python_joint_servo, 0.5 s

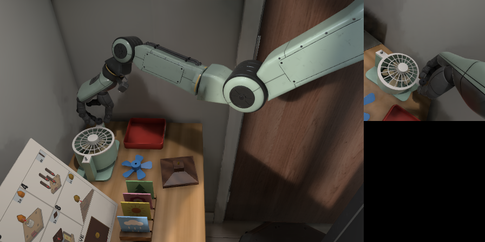R joints 26 38 61 19 -67 -33, 762 -244 865, 0 -2 -100, 100 9 0, 25, tips 19 34 149, 31 78 150, 8 78 150, -14 48 80. Torso joints 661. Base. Camera 468 411 1426, 3 -76 -65, -100 -4 0
arm.servo_j([0.449, 0.662, 1.068, 0.329, -1.168, -0.584])
arm.gripper.move(0.025)
arm.move_thumb(0.019, 0.034, 0.149)
arm.move_index(0.031, 0.078, 0.150)
arm.move_middle(0.008, 0.078, 0.150)
arm.move_ring(-0.014, 0.048, 0.080)
torso.move(0.661)
base.move(0.000, 0.000, 0.000)

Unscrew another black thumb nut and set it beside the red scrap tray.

arm.servo_j([0.341, 0.593, 1.187, -0.100, -1.131, 0.137])
arm.move_ring(-0.014, 0.049, 0.079)
